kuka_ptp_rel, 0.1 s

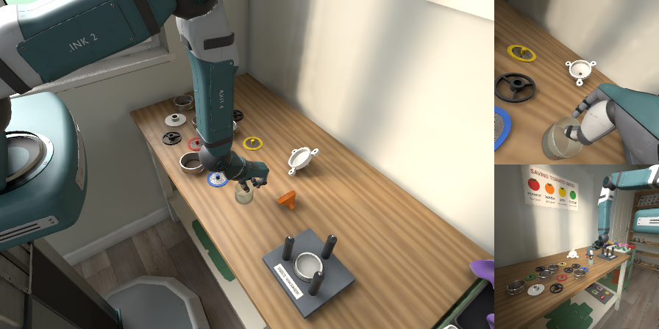R joints -4 67 116 -41 8, 518 55 41, 0 8 -100, 100 -4 0, 9, tips 15 30 124, 16 65 126, 6 42 70. Torso joints 823. Camera 259 -436 718, 30 62 -72, 90 -43 0

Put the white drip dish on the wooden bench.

PTP_REL {A1 -0.02, A2 -0.66, A3 0.48, A4 0.17, A5 0.02}
GRIP(9.0)
